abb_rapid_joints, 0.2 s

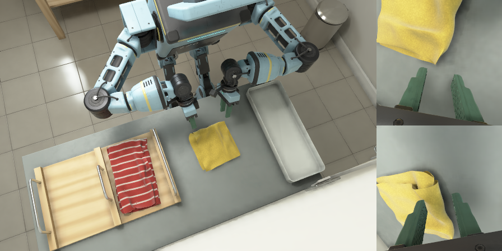R joints 109 48 -83 137 -118 87 0, 436 -155 65, 44 10 -89, -90 6 -44, 36. L joints 114 20 -88 123 61 -89 15, 439 -1 67, 44 -15 -89, -90 -8 -43, 35. Torso joints 410. Base. Camera 827 -370 1205, -32 16 -94, 35 93 4
T_ROB_R: MoveAbsJ [109.4,48.5,-83.1,136.9,-117.7,87.2,-0.4], vmax, fine, tool0;
T_ROB_R: g_MoveTo 35.8;
T_ROB_L: MoveAbsJ [113.9,19.9,-88.0,122.6,61.2,-88.8,14.8], vmax, fine, tool0;
T_ROB_L: g_MoveTo 34.8;
Set_torso [410.3];
Set_base [0.0,0.0,0.0];

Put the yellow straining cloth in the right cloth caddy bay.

T_ROB_R: MoveAbsJ [109.4,48.1,-82.8,134.7,-115.4,86.8,-2.0], vmax, fine, tool0;
T_ROB_R: g_MoveTo 38.8;
T_ROB_L: MoveAbsJ [113.1,20.9,-87.8,121.9,61.0,-87.0,13.3], vmax, fine, tool0;
T_ROB_L: g_MoveTo 28.8;
Set_base [0.0,-0.2,0.0];
